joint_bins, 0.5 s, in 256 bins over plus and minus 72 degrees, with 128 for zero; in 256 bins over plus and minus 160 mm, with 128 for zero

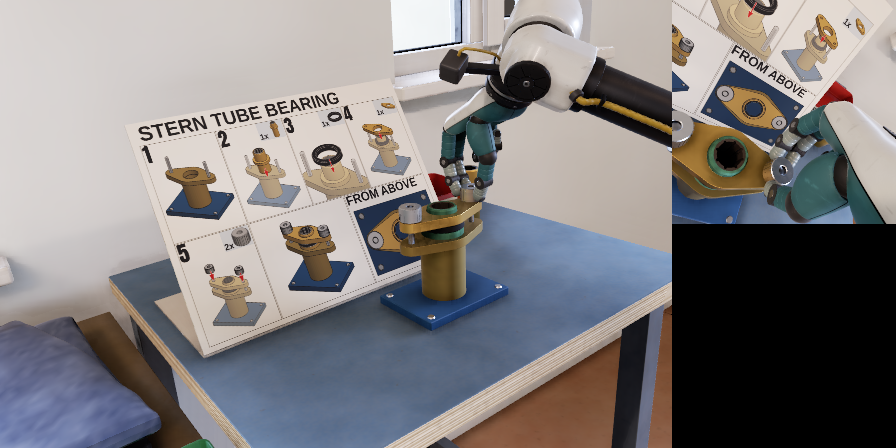R joints -5 14 122 -12 -91 45, 376 -349 144, 0 0 -100, 73 -68 0, 19, tips 16 29 124, 24 63 125, 6 64 125, -10 41 58, -22 41 53. Torso joints 457. Base. Camera 246 401 383, 37 -86 -34, -93 -37 -9

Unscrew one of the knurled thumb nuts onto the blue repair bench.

117 151 134 160 144 114 12 128 128 128 128 128 128 128 128 128 127 130 126 128 129 126 128 128 128 128
